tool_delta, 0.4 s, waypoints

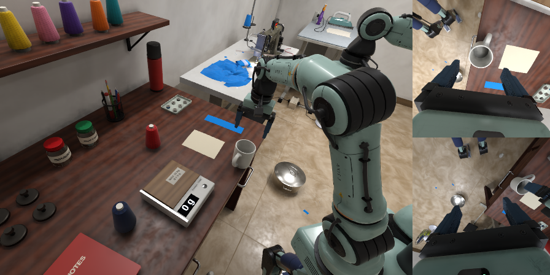R 428 335 574, 0 100 0, -97 0 -24, 94. L 206 474 573, 0 100 0, -89 0 45, 94. Camera 662, 6 68 73, 100 -9 0

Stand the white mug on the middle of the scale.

R500500500 L495499595500499519500
